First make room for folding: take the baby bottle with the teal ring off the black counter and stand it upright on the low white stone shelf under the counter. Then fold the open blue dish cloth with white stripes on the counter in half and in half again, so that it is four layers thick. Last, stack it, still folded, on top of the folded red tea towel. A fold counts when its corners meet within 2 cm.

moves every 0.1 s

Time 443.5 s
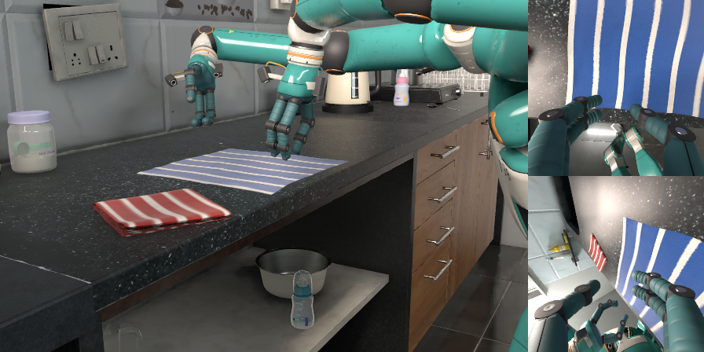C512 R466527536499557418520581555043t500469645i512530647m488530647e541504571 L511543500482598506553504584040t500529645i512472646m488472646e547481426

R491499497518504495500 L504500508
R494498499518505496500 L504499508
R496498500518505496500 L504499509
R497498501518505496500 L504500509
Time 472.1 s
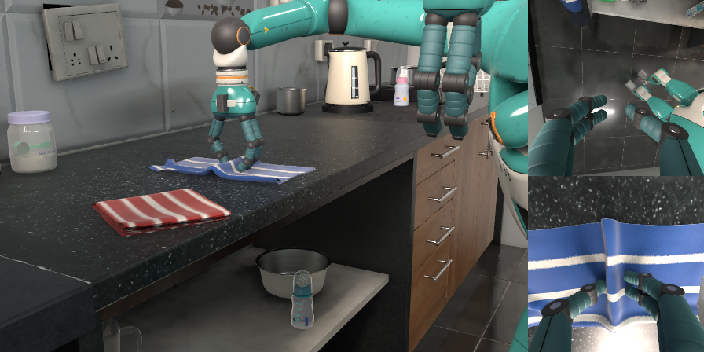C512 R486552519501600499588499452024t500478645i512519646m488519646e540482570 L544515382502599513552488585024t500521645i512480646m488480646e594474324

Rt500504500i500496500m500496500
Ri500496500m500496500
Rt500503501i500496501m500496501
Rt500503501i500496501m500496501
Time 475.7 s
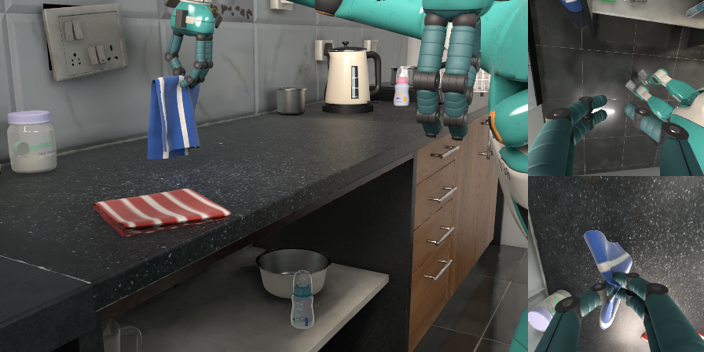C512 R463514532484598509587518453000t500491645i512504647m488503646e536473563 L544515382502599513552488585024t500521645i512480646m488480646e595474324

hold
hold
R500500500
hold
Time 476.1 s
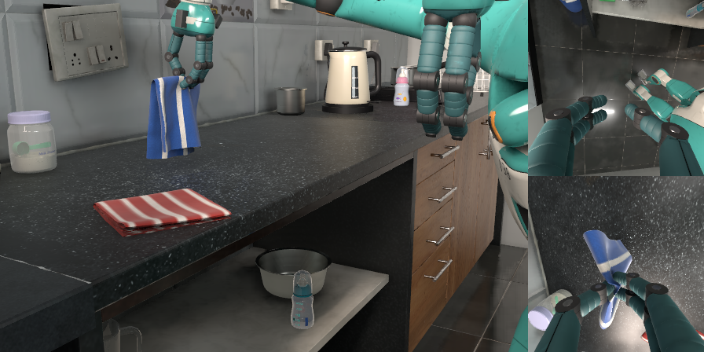C512 R463514532483598509586519453000t500491645i512504647m488503646e536473563 L544515382502599513552488585024t500521645i512480646m488480646e595474324

hold
hold
hold
hold
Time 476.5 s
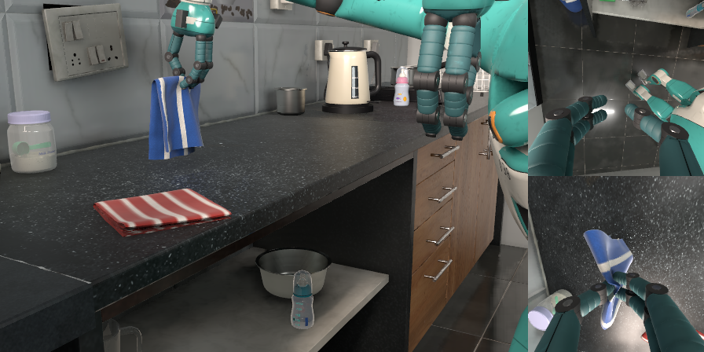C512 R463514532483598509586519453000t500491645i512504647m488503646e536473563 L544515382502599513552488585024t500521645i512480646m488480646e595474324

hold
hold
hold
hold
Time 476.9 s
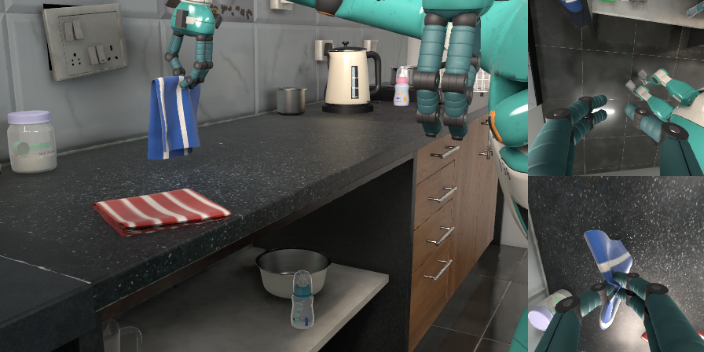C512 R463514532483598509586519453000t500491645i512504647m488503646e536473563 L544515382502599513552488585024t500521645i512480646m488480646e595474324

hold
hold
hold
hold
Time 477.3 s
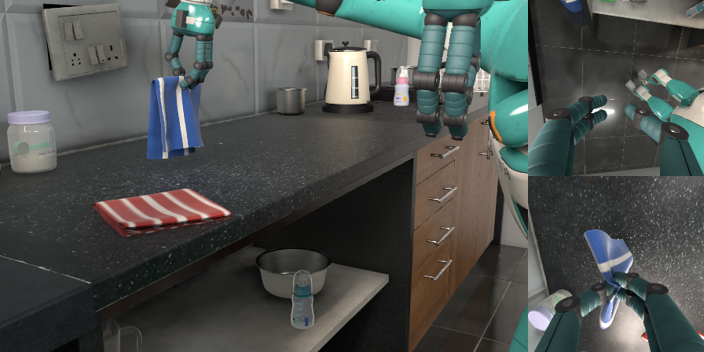C512 R463514532483598509586519453000t500491645i512504647m488503646e536473563 L544515382502599513552488585024t500521645i512480646m488480646e595474324

R510507494501500501500
R519515489
R523518487501500502500
R524519486501500502500
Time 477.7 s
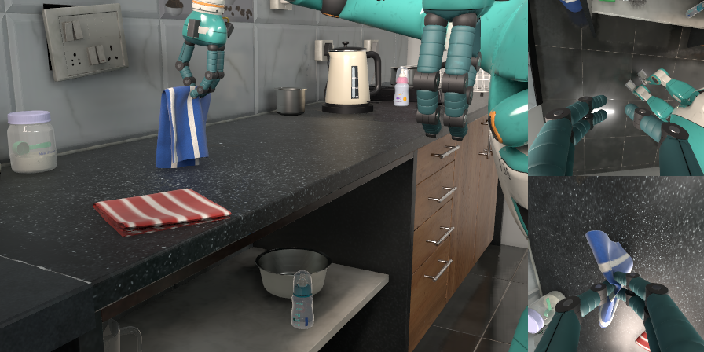C512 R469518529482598510586521454000t500491645i512504647m488503646e540474567 L544515382502599513552488585024t500521645i512480646m488480646e595474324

R524519487501500502500
R523519487501500503500
R524520487501500503500
R524520487502500503500
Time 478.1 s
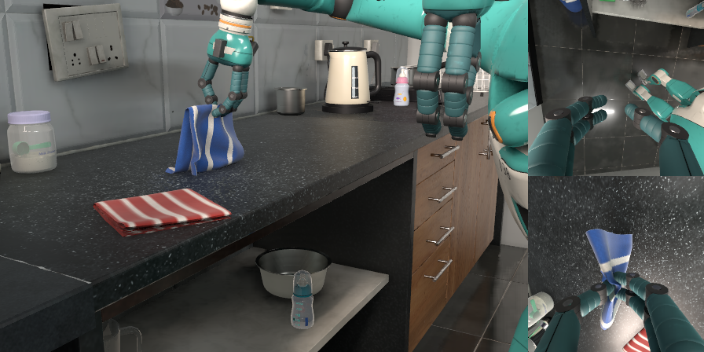C512 R479527523477597512585526454000t500491645i512504647m488503646e544475571 L544515382502599513552488585024t500521645i512480646m488480646e595474324

R523521486502500503500
R522521487502500504500
R522520488502500504500
R521519488502500503500
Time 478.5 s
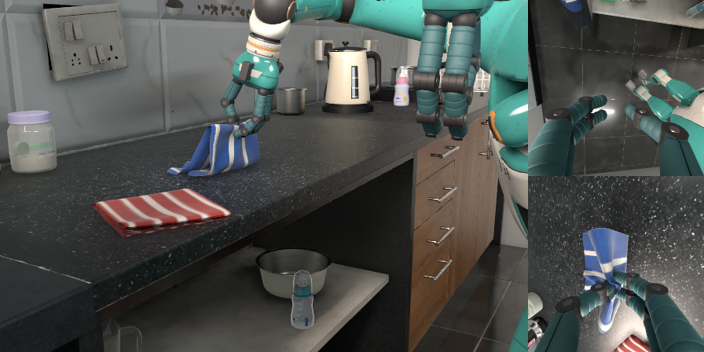C512 R490537517470594516583534455000t500491645i512504647m488503646e545476573 L544515382502599513552488585024t500521645i512480646m488480646e595474324

R520519488501500503500e497501497
R520519489501500503500e496501496
R520518489502500503500t500531480e493507496
R520518489502500502500e492507496
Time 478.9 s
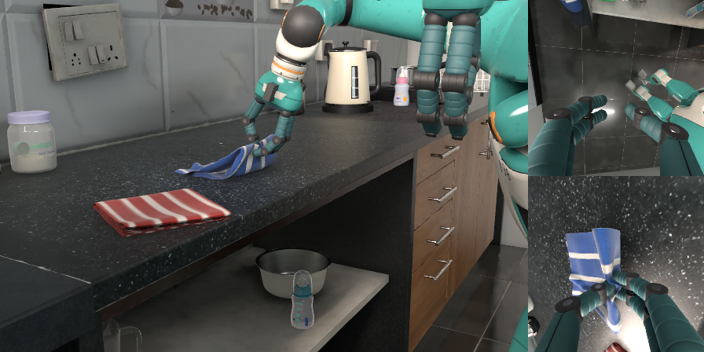C512 R499545512466592519581539456000t500491645i512504647m488503646e543478571 L544514382502599513552488585024t500521645i512480646m488480646e595474324

R517514490e493505496
R514508492500500501500m500477486
R508504495t500522487i500484490m500486491
Rt500505496i500501497m500502497
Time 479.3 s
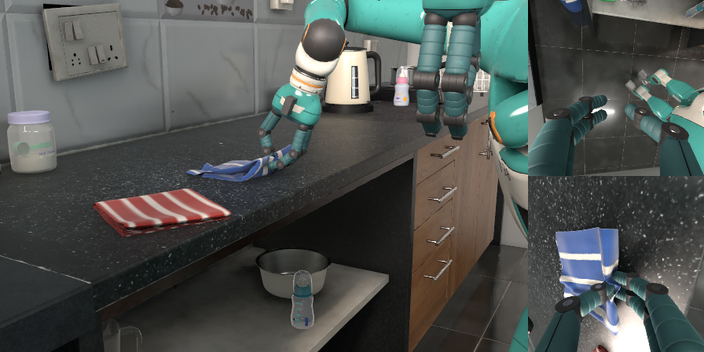C512 R505550509464591519580541456000t500491645i512504647m488503646e540480569 L544515382502599513552488585024t500521645i512480646m488480646e595474324

Rt500492500i500513500m500514500
Rt500489501i500514500m500515501
Rt500487502i500514501m500514502
Rt500494501i500506501m500506501
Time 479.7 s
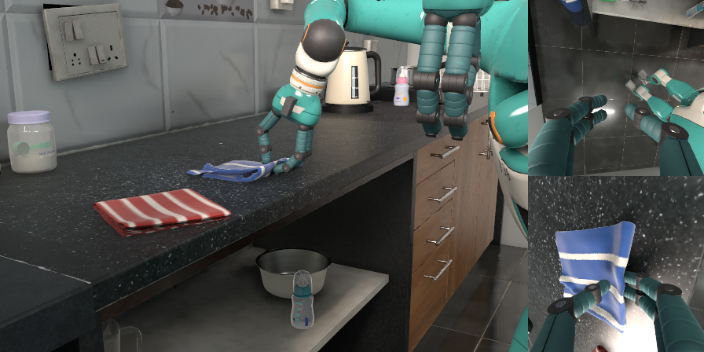C512 R505550509464591519580541456018t500482645i512517646m488517646e540480569 L544515382502599513552488585024t500521645i512480646m488480646e595474324

Rt500499500i500501500
Ri500499500m500499500
hold
Ri500499500
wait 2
Rt500505500i500495500m500495500
hold
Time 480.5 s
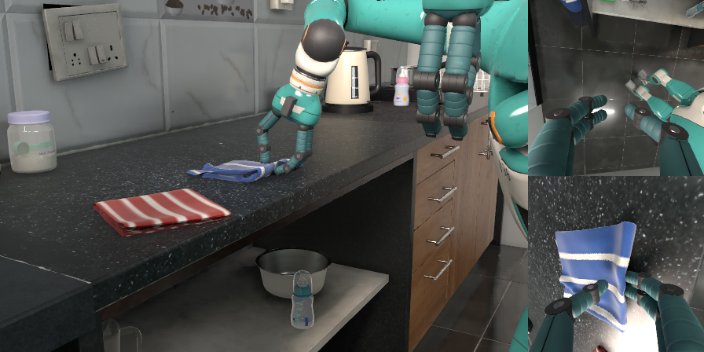C512 R505550509464591519580541456019t500481645i512517646m488517647e540480569 L544515382502599513552488585024t500521645i512480646m488480646e595474324

Rt500505500i500495500m500495500
Rt500505500i500495500m500495500
Rt500505500i500495500m500495500
Rt500505500i500495500m500495500
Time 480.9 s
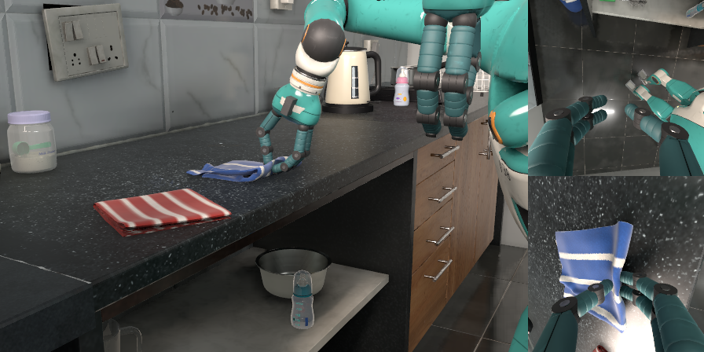C512 R505550509464591519580541456007t500487645i512512647m488512647e540480569 L544515382502599513552488585024t500521645i512480646m488480646e595474324

Rt500505500i500495500m500494500
Rt500505500i500495500m500494500
Rt500505500i500495500m500494500
Rt500506499i500494499m500493499
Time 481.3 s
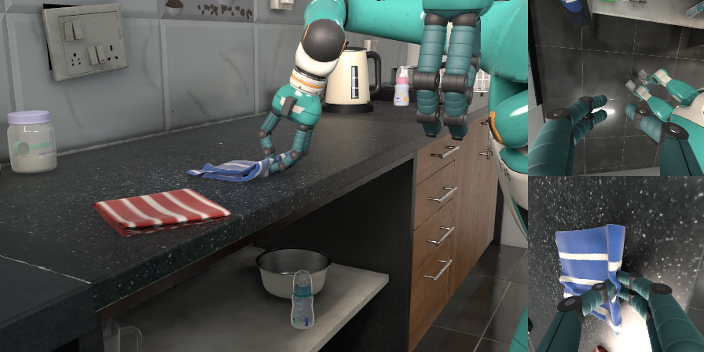C512 R505550509464591519580541456000t500491646i512508648m488507648e540480569 L544515382502599513552488585024t500521645i512480646m488480646e595474324

Rt500502499i500493499
Rt500509496i500493497m500492496
Rt500521489i500484492m500483491
Rt500532480i500476486m500475486
